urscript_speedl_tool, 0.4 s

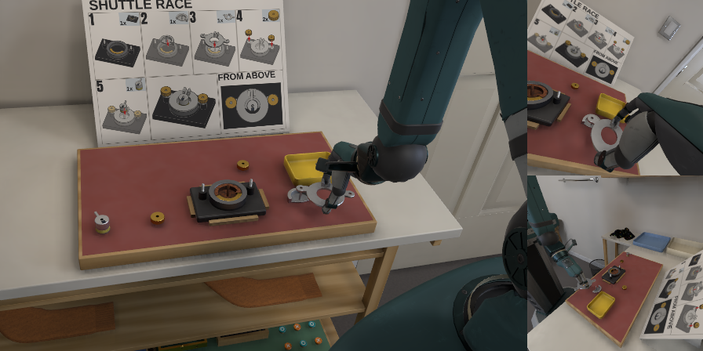R 170 604 741, -22 97 12, 6 -11 99, 40, tips 15 8 124, 15 82 126, 7 45 63. Base. Camera 689, 6 62 79, 100 -9 0

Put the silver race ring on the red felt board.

speedl(in_tool([-0.047, -0.004, 0.022, -0.02, 0.00, 0.10]), a=5)
rq_move(186)
set_thumb([0.000, 0.000, 0.000])
set_index([0.000, 0.000, 0.000])
set_middle([0.000, 0.000, 0.000])
set_base([0.000, 0.000, 0.000])
